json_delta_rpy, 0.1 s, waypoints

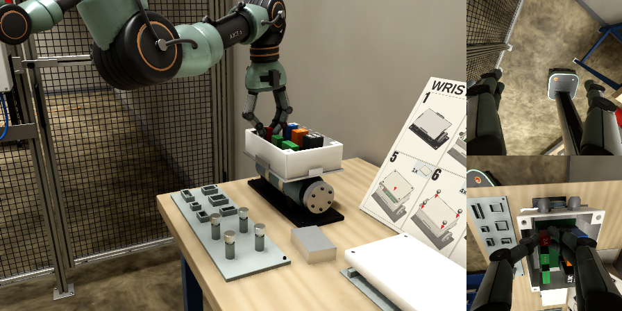R 485 -324 144, 7 -3 -100, 87 -49 7, 9, tips 0 -13 144, 12 13 147, -12 13 146. L 546 297 242, 0 0 -100, 0 -100 0, 126, tips 0 75 145, 12 -74 147, -12 -74 147. Base. Camera -212 -764 384, 74 57 -34, 61 -80 -1

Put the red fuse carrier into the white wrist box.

{"right": {"position": {"x": -0.2, "y": 0.1, "z": -4.5}, "rotation": {"roll": 0.0, "pitch": 0.1, "yaw": 0.0}, "grip": 0.00, "thumb": {"thumb_x": 0.0, "thumb_y": 12.3, "thumb_z": -4.8}, "index": {"index_x": 0.0, "index_y": -10.0, "index_z": -3.9}, "middle": {"middle_x": 0.0, "middle_y": -9.7, "middle_z": -3.7}}, "left": {"position": {"x": 0.4, "y": -0.2, "z": -0.4}}, "base": {"forward": 0.2, "left": 0.0, "turn_left": 0.0}}
